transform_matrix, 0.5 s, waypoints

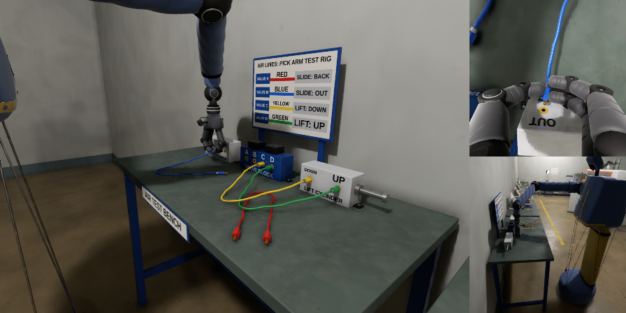R 843 -52 53, 0 1 -100, -3 100 1, 5, tips 0 -16 160, 15 10 161, -15 12 161. Base. Camera 201 -1026 336, 60 76 -25, 79 -62 0
matrix: -0.999 -0.033 0.000 0.843 -0.033 0.999 0.005 -0.052 0.000 0.005 -1.000 0.053; gripper: 0.005; thumb: 0.000 -0.016 0.160; index: 0.015 0.010 0.161; middle: -0.015 0.012 0.161
base: 0.000 0.000 0.000

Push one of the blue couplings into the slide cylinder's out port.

matrix: -0.999 -0.032 0.001 0.851 -0.032 0.999 0.006 -0.053 -0.001 0.006 -1.000 0.053; gripper: 0.000; thumb: 0.000 0.004 0.146; index: 0.015 -0.007 0.150; middle: -0.015 -0.006 0.151
